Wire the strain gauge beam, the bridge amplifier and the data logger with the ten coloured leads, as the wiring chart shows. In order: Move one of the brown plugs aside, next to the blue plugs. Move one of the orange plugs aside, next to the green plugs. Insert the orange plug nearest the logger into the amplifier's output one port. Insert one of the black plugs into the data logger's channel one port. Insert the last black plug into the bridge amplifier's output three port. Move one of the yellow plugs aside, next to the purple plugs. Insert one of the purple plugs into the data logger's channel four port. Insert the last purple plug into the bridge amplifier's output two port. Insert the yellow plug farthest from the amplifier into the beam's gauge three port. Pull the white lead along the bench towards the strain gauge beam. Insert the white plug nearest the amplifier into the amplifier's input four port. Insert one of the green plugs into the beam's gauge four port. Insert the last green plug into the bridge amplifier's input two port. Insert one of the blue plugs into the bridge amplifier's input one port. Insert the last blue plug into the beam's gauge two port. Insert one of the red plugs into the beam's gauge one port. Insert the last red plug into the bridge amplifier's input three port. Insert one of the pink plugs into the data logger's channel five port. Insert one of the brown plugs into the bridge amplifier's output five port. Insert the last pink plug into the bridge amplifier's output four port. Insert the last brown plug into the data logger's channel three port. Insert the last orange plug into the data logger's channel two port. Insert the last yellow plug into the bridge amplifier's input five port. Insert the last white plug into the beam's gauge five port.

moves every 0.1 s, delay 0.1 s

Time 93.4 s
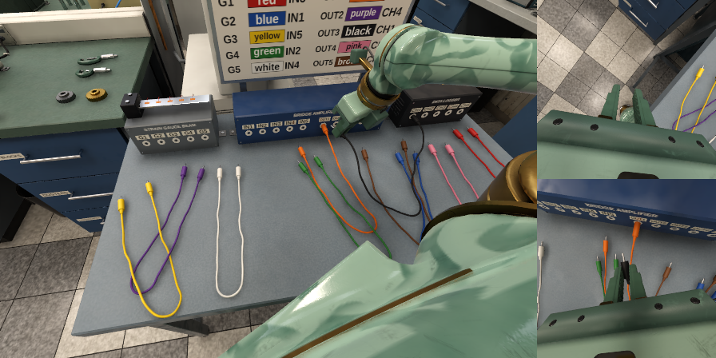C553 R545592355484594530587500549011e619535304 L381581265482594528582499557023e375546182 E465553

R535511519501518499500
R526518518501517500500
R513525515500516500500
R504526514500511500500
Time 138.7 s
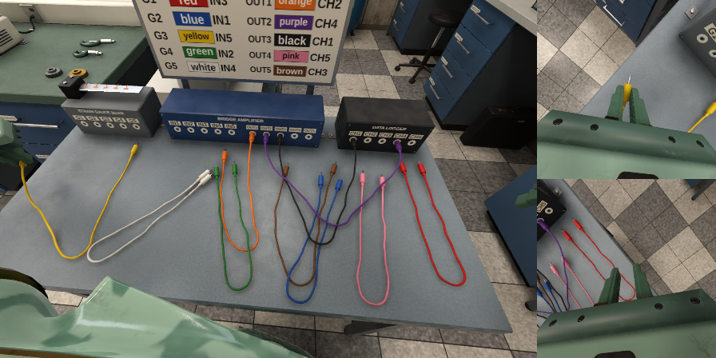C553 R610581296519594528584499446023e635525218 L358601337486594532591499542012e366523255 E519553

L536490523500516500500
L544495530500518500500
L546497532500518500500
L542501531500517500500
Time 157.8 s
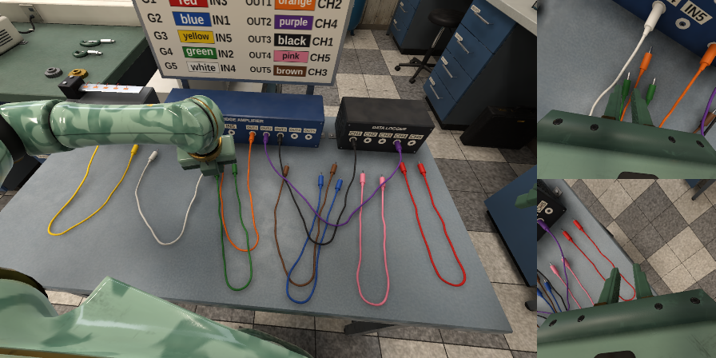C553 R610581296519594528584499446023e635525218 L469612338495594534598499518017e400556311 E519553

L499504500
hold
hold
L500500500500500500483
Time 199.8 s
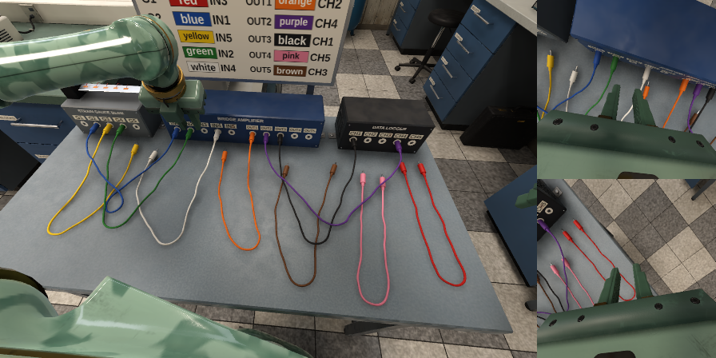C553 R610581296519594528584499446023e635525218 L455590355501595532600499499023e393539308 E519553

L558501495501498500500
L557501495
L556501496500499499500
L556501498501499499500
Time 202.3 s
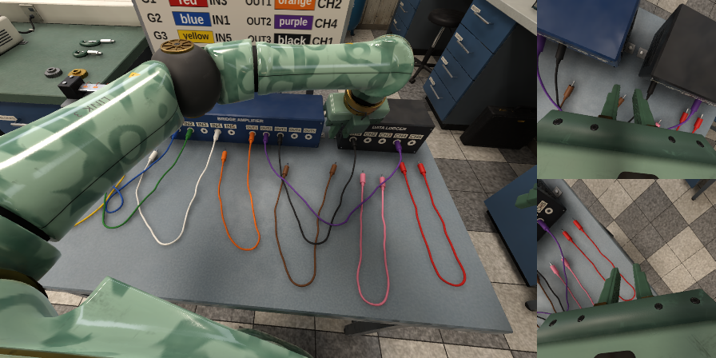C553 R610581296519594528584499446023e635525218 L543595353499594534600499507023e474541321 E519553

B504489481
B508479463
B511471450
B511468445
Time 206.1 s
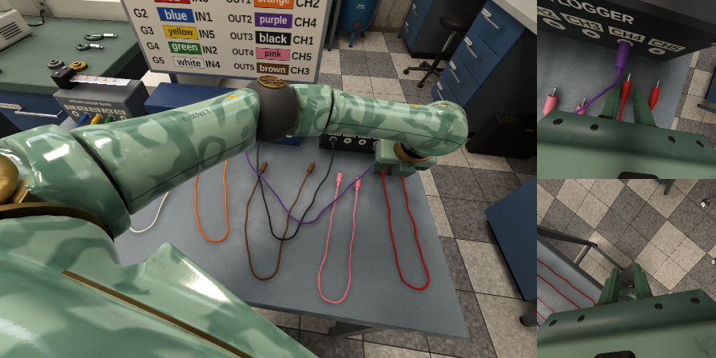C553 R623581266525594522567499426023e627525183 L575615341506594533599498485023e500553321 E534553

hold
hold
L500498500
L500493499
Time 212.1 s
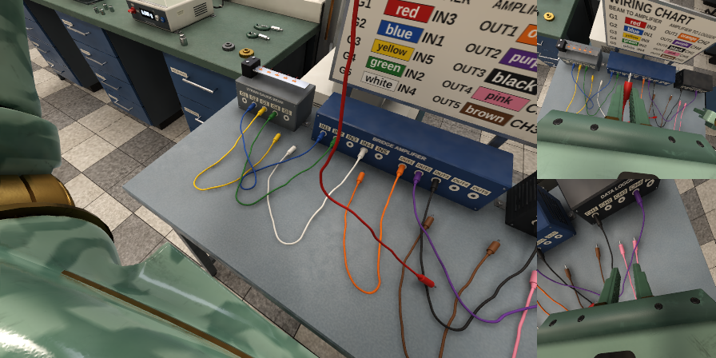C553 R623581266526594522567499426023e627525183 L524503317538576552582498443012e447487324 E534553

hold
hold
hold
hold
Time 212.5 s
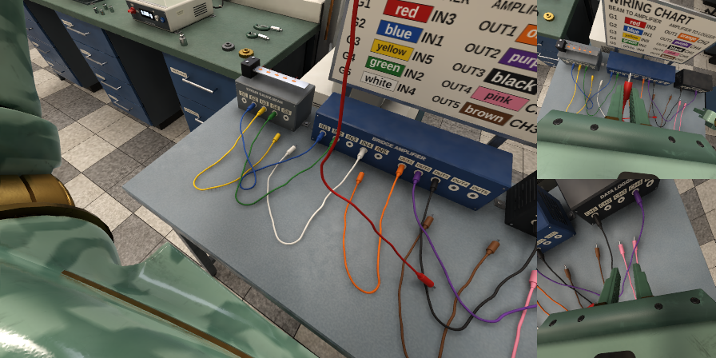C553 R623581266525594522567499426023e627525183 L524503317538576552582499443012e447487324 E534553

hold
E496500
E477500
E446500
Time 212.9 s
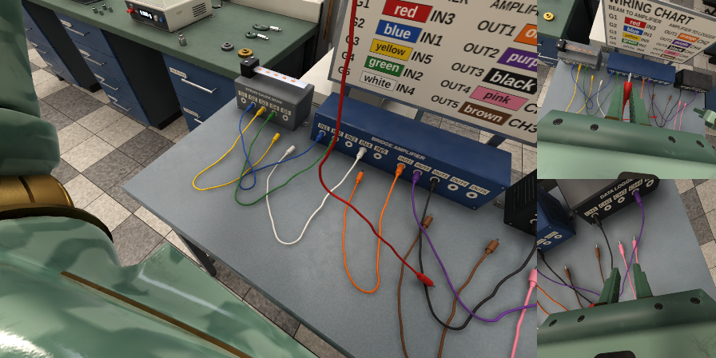C553 R623581267525594522568499427023e627525185 L523503318537576553583499444012e446487324 E534553

E414500
E395500
E395500
E416500
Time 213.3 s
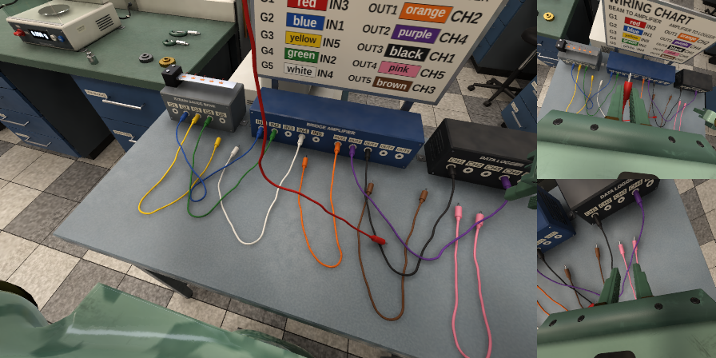C553 R603581306516594529589499454023e635525231 L492503320517576562597499476012e417487299 E514553

E449500
hold
hold
hold
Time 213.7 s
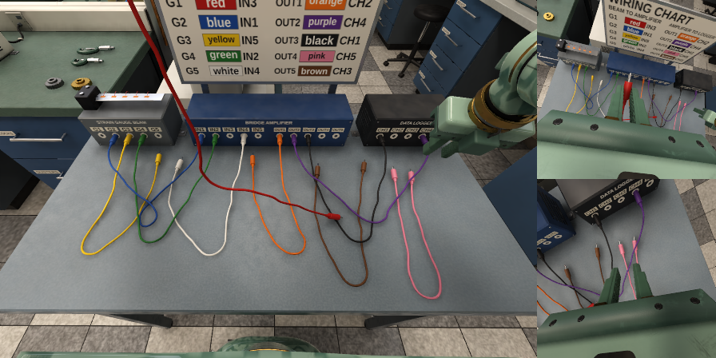C553 R583581328509594532597499476023e632525261 L472503316502576564600499499012e404487278 E500553

hold
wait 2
L494500500
L486500500
L471500501
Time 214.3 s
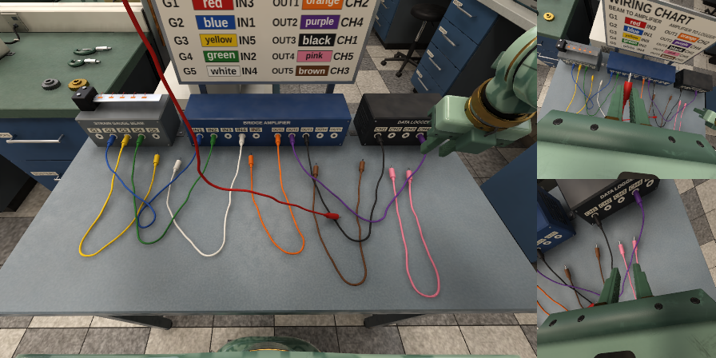C553 R582581328509594532597499476023e631525262 L471503316502576564600499499012e403487278 E500553

L459500501
L450500502
L447499502e465526484
L444500503
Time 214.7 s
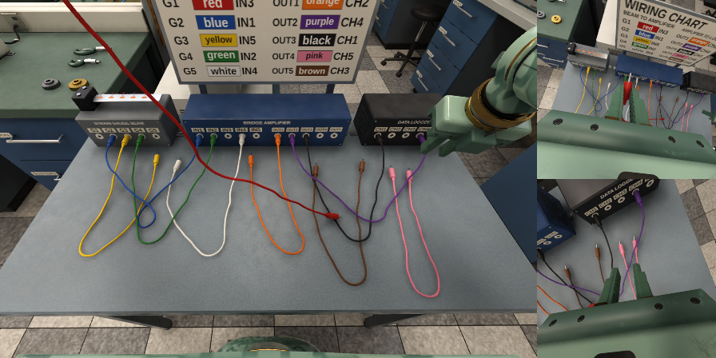C553 R582581328509594532597499476023e632525262 L455503316502576565600498499012e390494272 E500553

L442500504
L442500503
L442500502
L443500503
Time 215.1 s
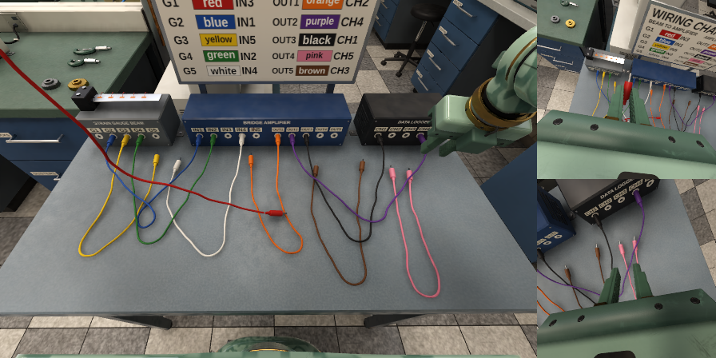C553 R582581328509594532597499476023e632525262 L430503318502576564600498499012e377506263 E500553

L444501504
L445504505
L449508506
L456518509
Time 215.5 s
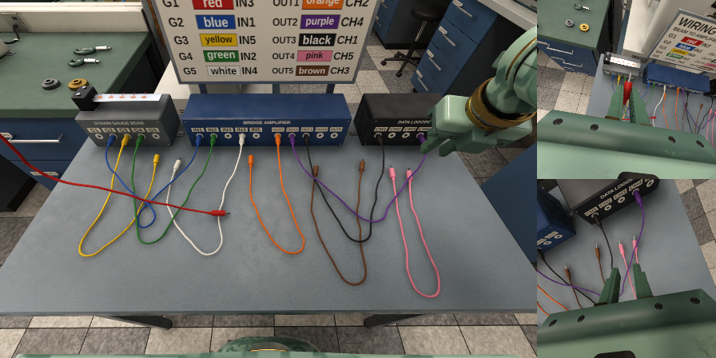C553 R582581328509594532597499476023e632525262 L406504320502576564600498499012e369516255 E500553

L465529512499499500500
L478541512497500500500
L489551512495500501500
L495554511494500501500
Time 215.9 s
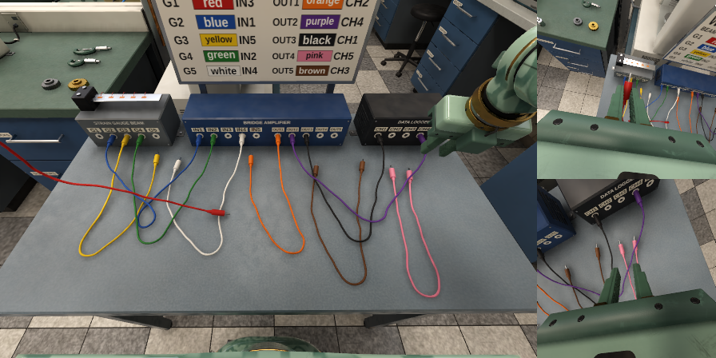C553 R582581328509594532597499476023e632525262 L391516324502578563600498499012e365525248 E500553

L497554511493500500500
L498555512493500499500
L498554513494500500500
L499553514494500500500
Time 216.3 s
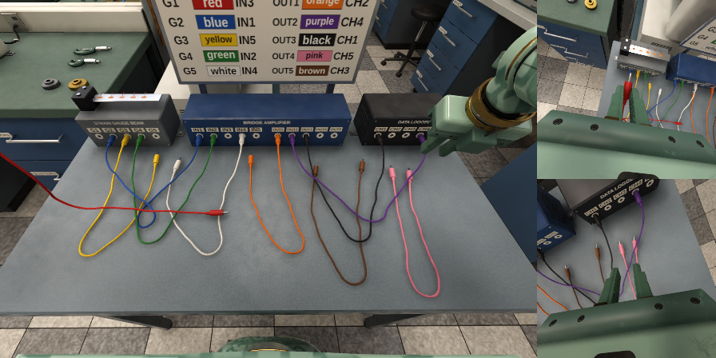C553 R582581328509594532597499476023e632525262 L389540330502584554600498499012e364531244 E500553

L500553514494500500500
L500554514494500500500
L500555514494500500500
L499555513494499500500
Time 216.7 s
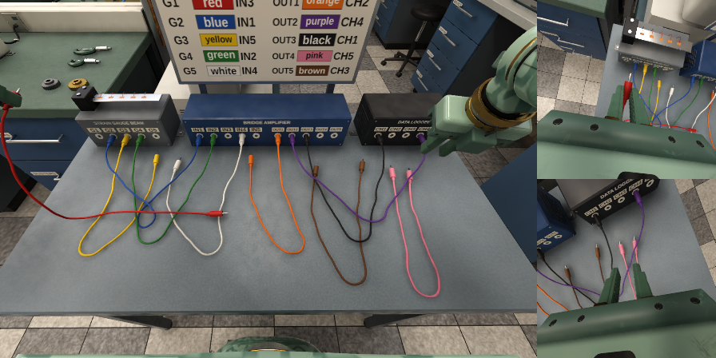C553 R582581328509594532597499476023e632525262 L389563336502589546600499499012e364535247 E500553

L499554513494499500500
L498554514494500500500
L498554514494500500500
L500547513496500500500
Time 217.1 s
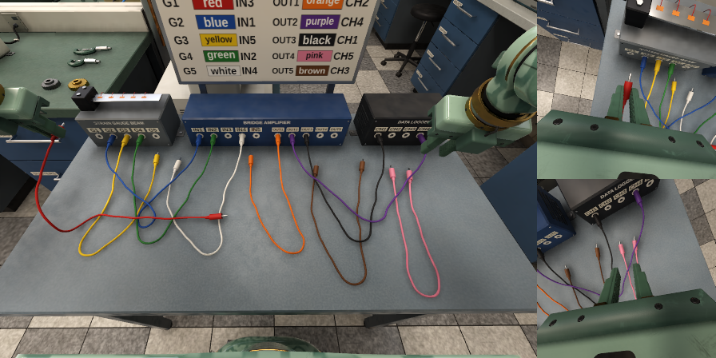C553 R582581328509594532597499476023e632525262 L388586342501593538600499500012e366540254 E500553

L501539513498500500500
L501527515
L501517517
L501508515
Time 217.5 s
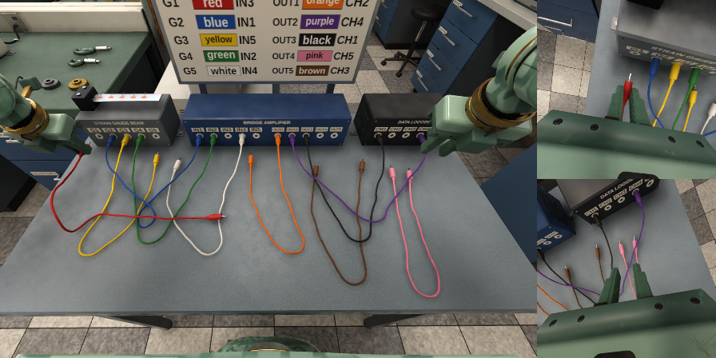C553 R582581328509594532597499476023e632525262 L387604348501594533600499500012e370546261 E500553

L500502510
L500498505
L500498502500500500500
hold
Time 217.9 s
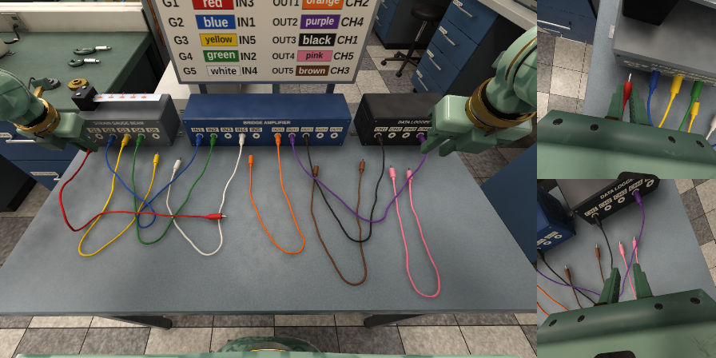C553 R582581328509594532597499476023e632525262 L387606352501594533600499500012e372547265 E500553

hold
L501500503
L502500507
L502500510
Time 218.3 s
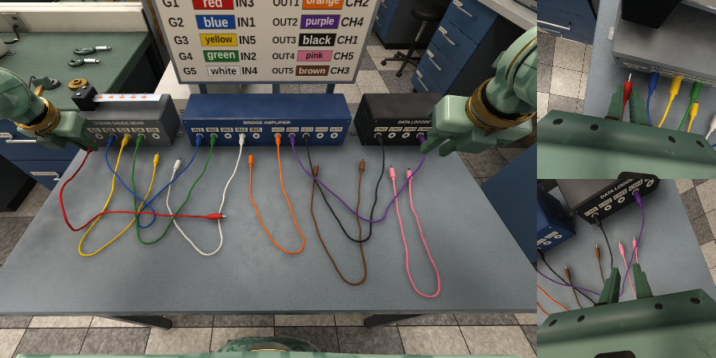C553 R582581328509594532597499476023e632525262 L387606353501594533600499500012e372547266 E500553

L501500512e507499512
L500500513
L500500514
L501500510
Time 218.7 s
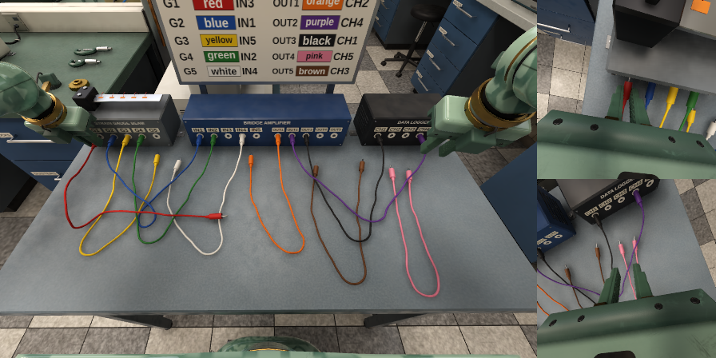C553 R582581328509594532597499476023e632525262 L388607358501595533600499500012e375548271 E500553

hold
L500501501
L500501497
hold
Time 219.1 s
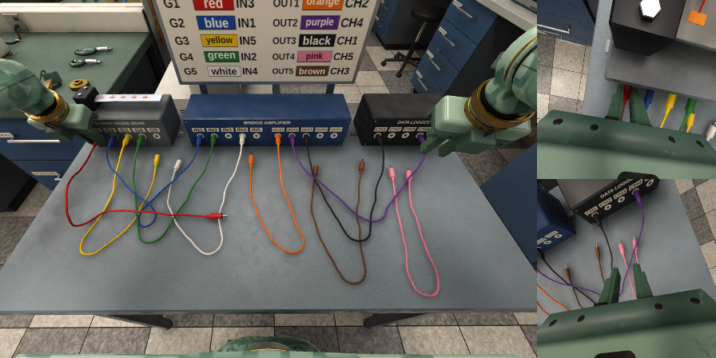C553 R582581328509594532597499476023e632525262 L388606359501595533600499500012e376548272 E500553

L501501497
hold
hold
L501501498499500499515
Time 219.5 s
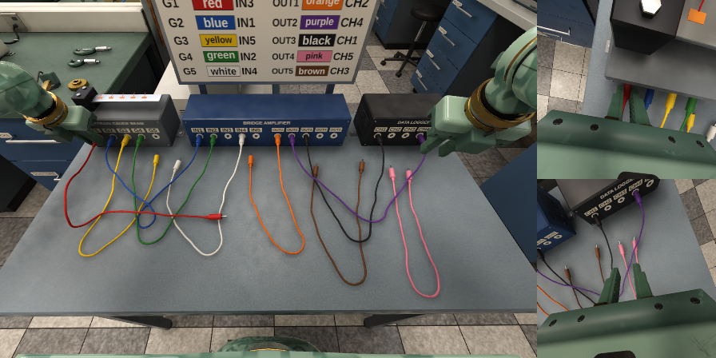C553 R582581328509594532597499476023e632525262 L387607359501594534600499500012e375548270 E500553

L501501498499500499511
hold
hold
L500497498
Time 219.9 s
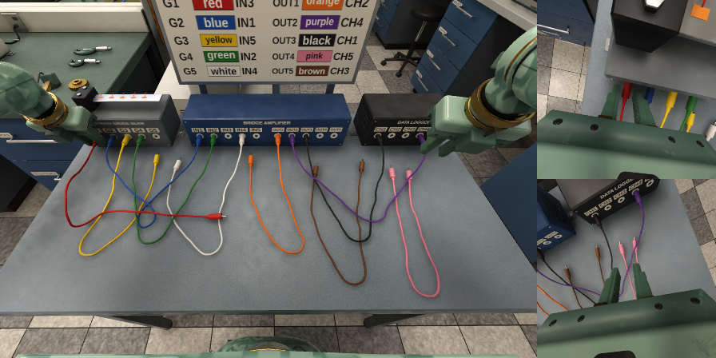C553 R582581328509594532597499476023e632525262 L388607358502594533600498500023e375548271 E500553

L500492497
L502484493500502500500
L506476489500504500500
L513475485500509500500
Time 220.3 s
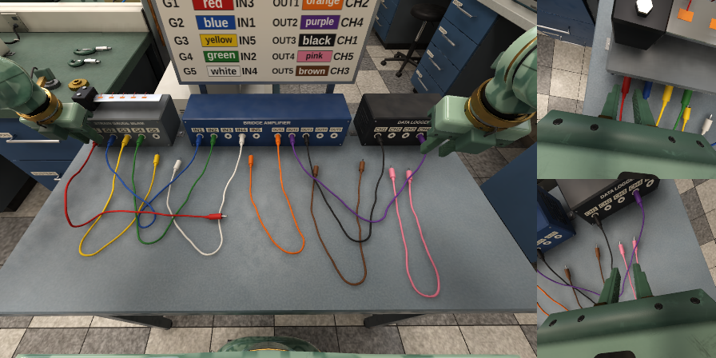C553 R582581328509594532597499476023e632525262 L388602356502594533600498498023e374547269 E500553

L523481483500514500500
L530488482500517500500
L533491481499518500500
L533493480499519500500
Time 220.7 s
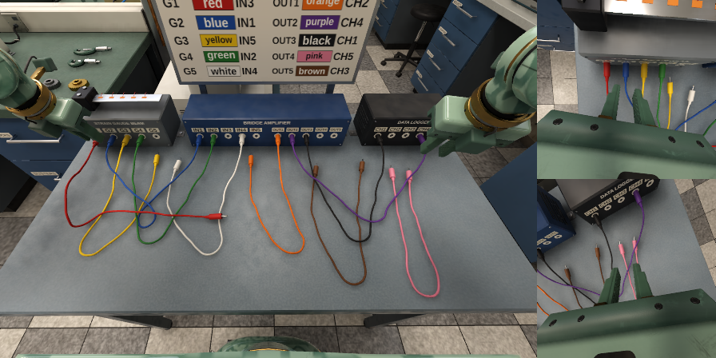C553 R582581328509594532597499476023e632525262 L398595349509594533597499478023e371544265 E500553

L534493481500519499500
L534495481500519499500
L535496480500519500500
L535497479500519500500
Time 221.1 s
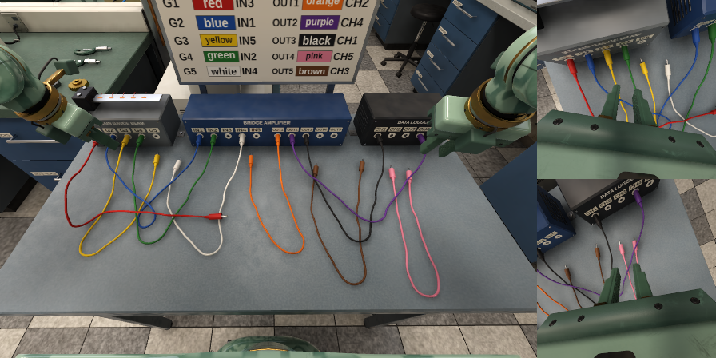C553 R582581328509594532597499476023e632525262 L412592341517594529588499452023e370543262 E500553

L535498479499518499500
L534499479499518499500
L534500479500518500500e502499505
L534501479500519500500
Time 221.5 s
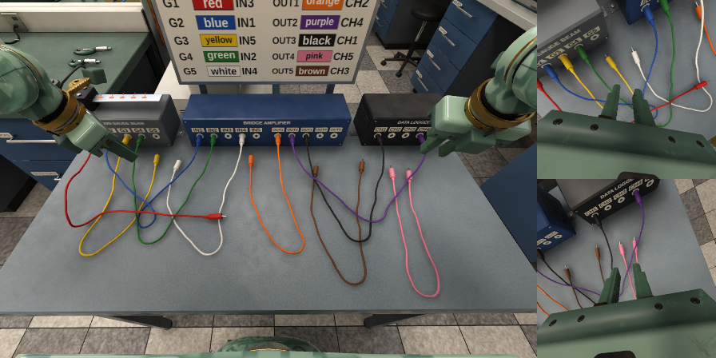C553 R582581328509594532597499476023e632525262 L426592333525594523572498430023e370544263 E500553

L534502479500519499500
L534503479500518499500
L534503479500518500500
L533504480499518500500
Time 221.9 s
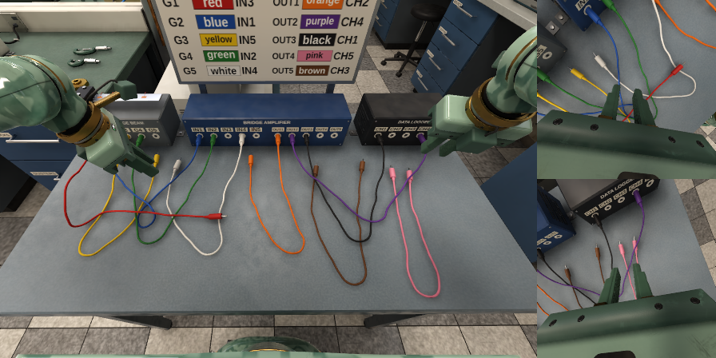C553 R582581328509594532597499476023e632525262 L441592324530594516550499413023e372544266 E500553

L533505479499519499500
L532506479500518499500
L532506479500518500500
L529506481500516500500
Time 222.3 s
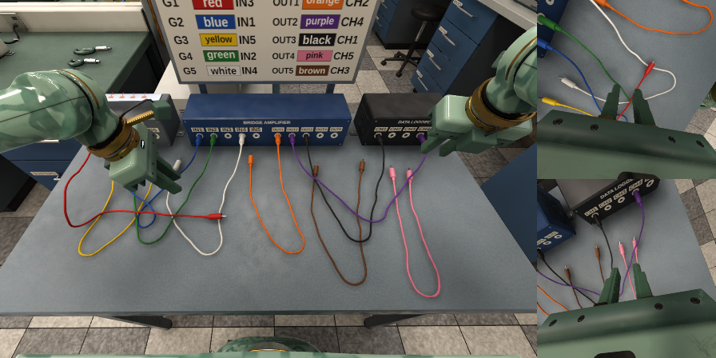C553 R582581328509594532597499476023e632525262 L455595316534594507524498403023e376547272 E500553

L525505484500514500500
L518504488500511499500
L511503492500507499500
L506501496500504500500
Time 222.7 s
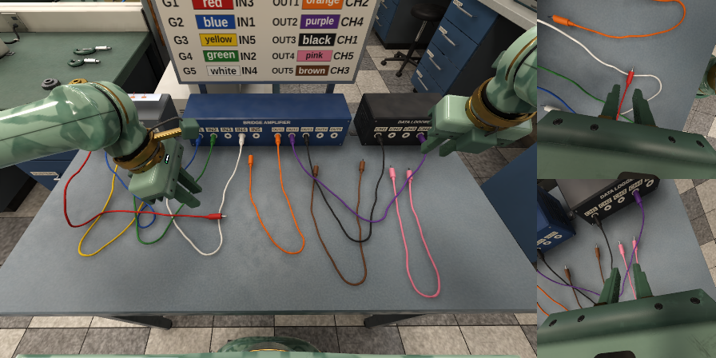C553 R582581328509594532597499476023e631525262 L464597310535594500505498400023e381550278 E500553

L503500498
hold
hold
hold
L501505500500500498500
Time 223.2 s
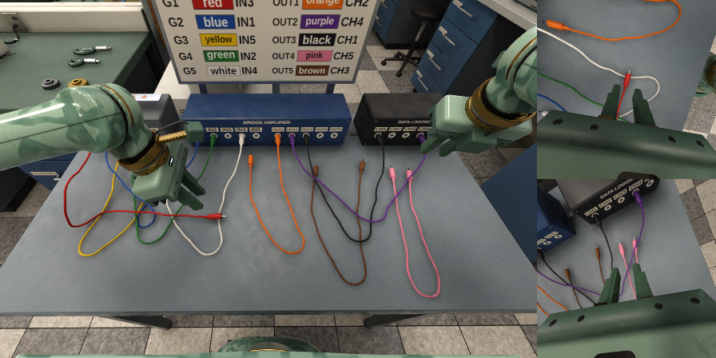C553 R582581328509594532597499476023e632525262 L465597309534594500503498400023e382550279 E500553

L503512500500501497500
L506520500500502495500
L508527500500503494500
L508528499
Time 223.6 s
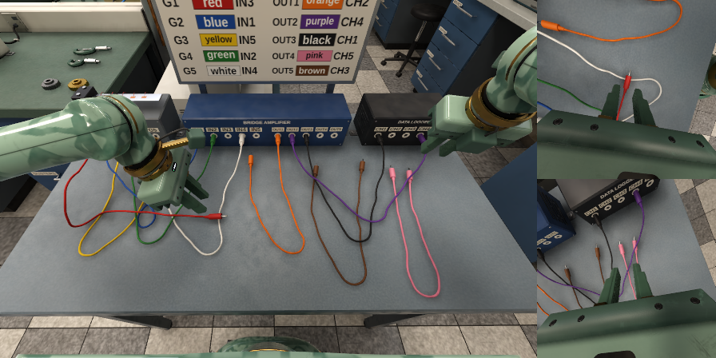C553 R582581328509594532597499476023e632525262 L467602309538592499501498400023e382554278 E500553

L506524499
L504517499
L503510499
L502504499
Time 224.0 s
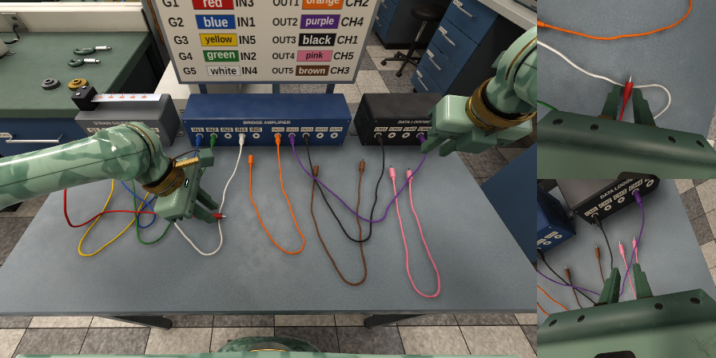C553 R582581328509594532597499476023e632525262 L469613309541591498499498400023e384561277 E500553

hold
hold
L499500500500500500477
hold
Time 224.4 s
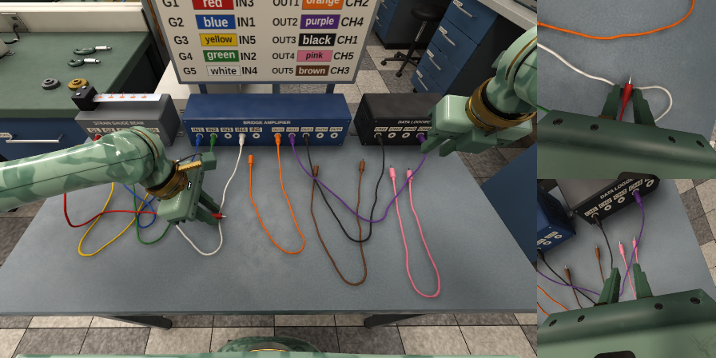C553 R582581328509594532597499476023e631525262 L470614309541591498500498400023e384561277 E500553

hold
L500499499
L500498499
L499494500
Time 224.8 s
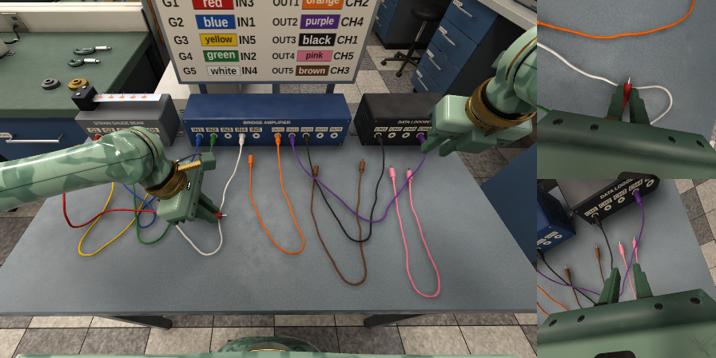C553 R582581328509594532597499476023e632525262 L470614309541591498500498400012e384561277 E500553

L498488500
L496481499
L495476500500498500500
L495477502500491500500
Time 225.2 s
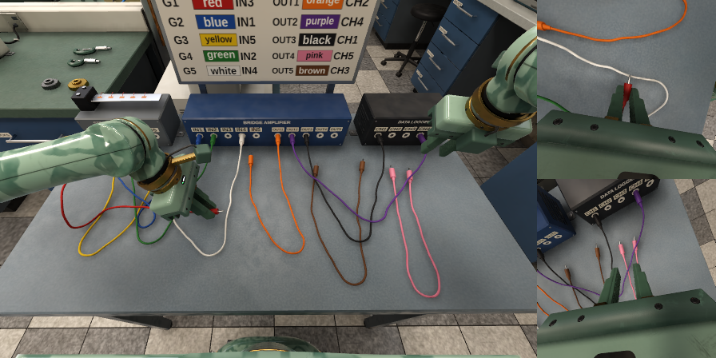C553 R582581328509594532597499476023e632525262 L468608309541591498500498400012e383559277 E500553

L495480505500484501500
L497483510500481501500
L500485513500481501500
L502489516500481501500
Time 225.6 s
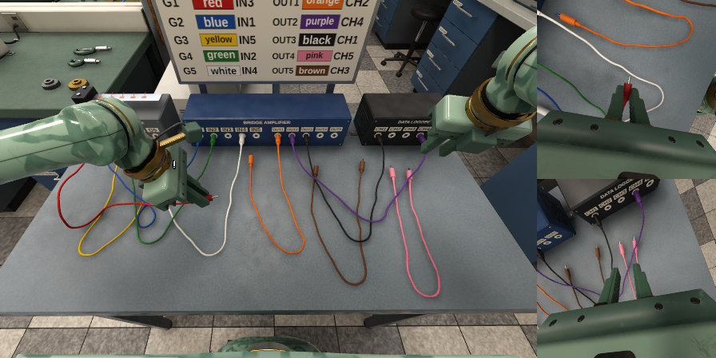C553 R582581328509594532597499476023e632525262 L467600312539592508523498403012e381553277 E500553

L503493519500481501500
L503496520500481501500
L504498520499481500500
L504498520500481500500
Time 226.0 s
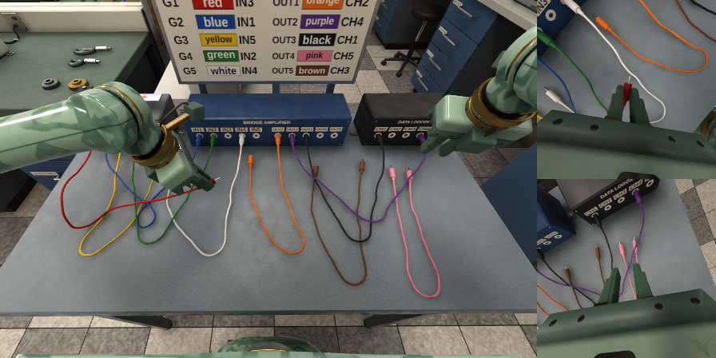C553 R582581328509594532597499476023e632525262 L468597318535592517547498412012e384551281 E500553

L504499520500482501500
L503499520500481501500
L503498519500481501500
L504497519499481501500
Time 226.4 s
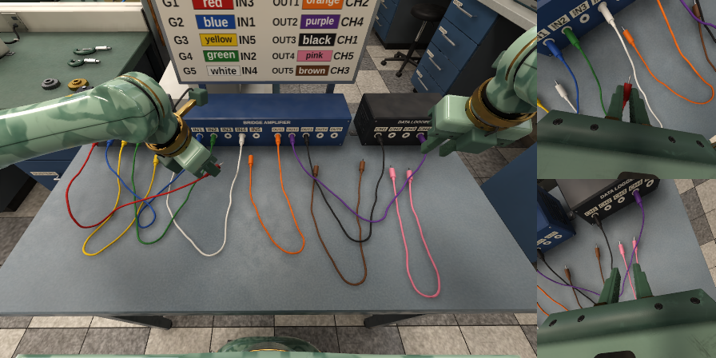C553 R582581328509594532597499476023e632525262 L470597328527593526572498431012e389550286 E500553

L504497520499481501500
L504498520500481500500
L504499520500481500500
L503501519499481501500
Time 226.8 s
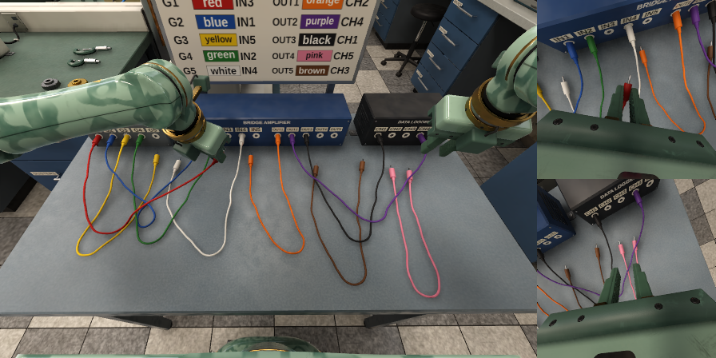C553 R582581328509594532597499476023e631525262 L472596337519593531589498454012e396548292 E500553

L503502519499481501500
L502504518500481500500
L501508515500482500500
L499512512500482500500
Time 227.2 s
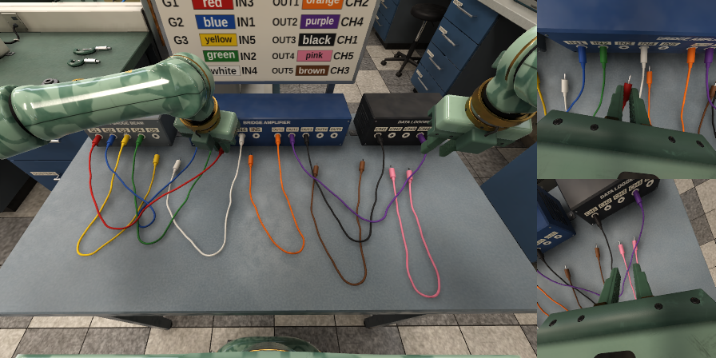C553 R582581328509594532597499476023e631525262 L474598345508594534598498481012e404547297 E500553

L499516510500483500500
L498516512500490500500
L499513514500497500500
L500507512
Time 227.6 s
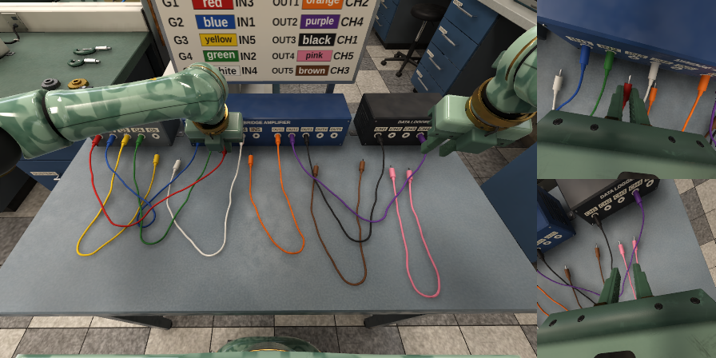C553 R582581328509594532597499476023e631525262 L474604350502594534600498500012e409549299 E500553

L500502509
hold
L500500501
hold
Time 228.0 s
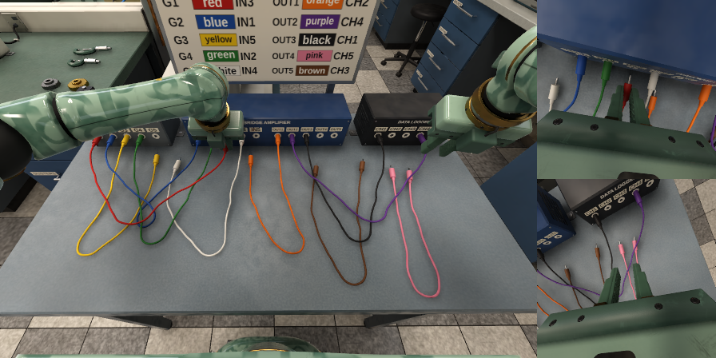C553 R582581328509594532597499476023e631525262 L474606353502594534600498500012e411550300 E500553

hold
L501499504497500500500
L501499508495500500500
L501499511
L500499512
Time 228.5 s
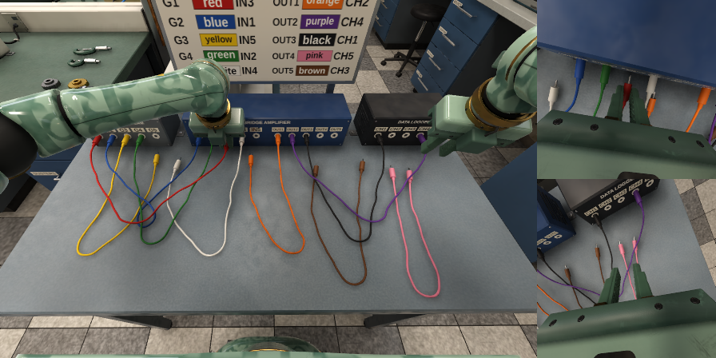C553 R582581328509594532597499476023e632525262 L474606355502595530600498500012e413550301 E500553

L500499513
L500499514
L500499511
hold
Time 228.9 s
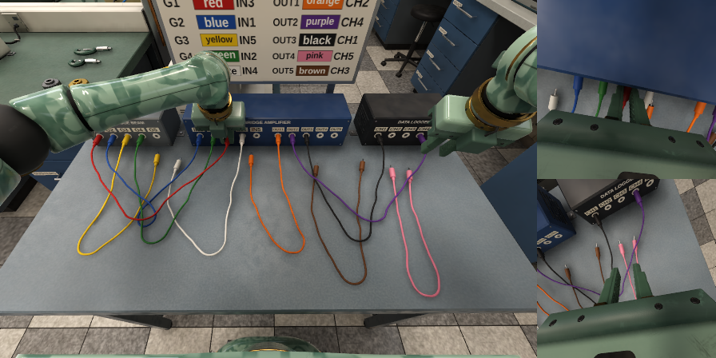C553 R582581328509594532597499476023e632525262 L474606360502596529600498500012e416550303 E500553

L500499503
L501499499
hold
L501499499
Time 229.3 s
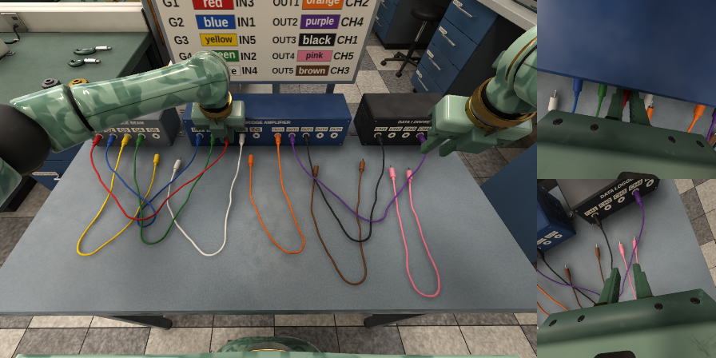C553 R582581328509594532597499476023e632525262 L474606360502596529600498500012e416550302 E500553

hold
hold
L501499499500500500515
L501499499500500500511
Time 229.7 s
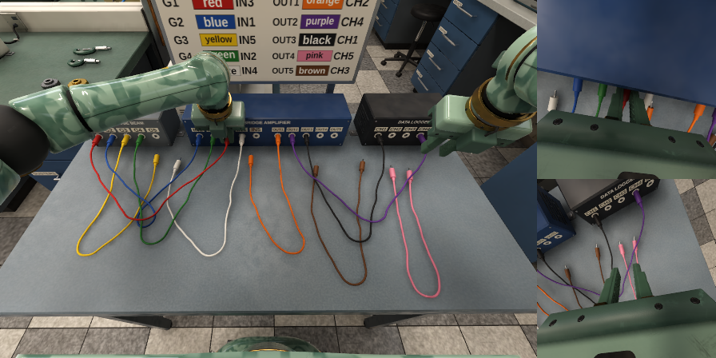C553 R582581328509594532597499476023e632525262 L474606360502595530600498500012e416550302 E500553

hold
hold
R500500500 L500499499
R502504501500501500500 L500494498
R505510504500502500500 L499488496
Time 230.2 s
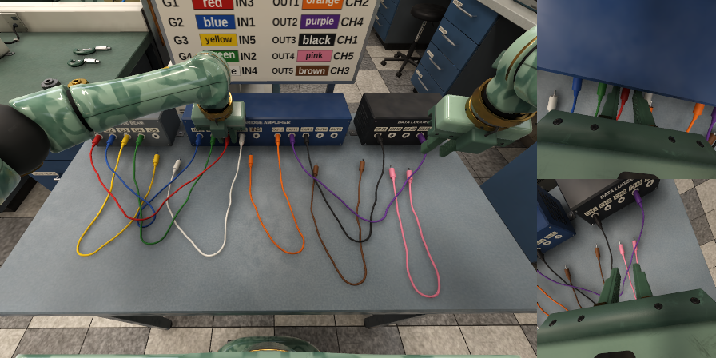C553 R582581328509594532597499476023e632525262 L474606360502596530600498500023e416550302 E500553

R510520509500504500500 L497479492
R514528513500505500500 L492474488
R514529513501505500500 L480476483501500500500
R512524511501504500500 L469482479
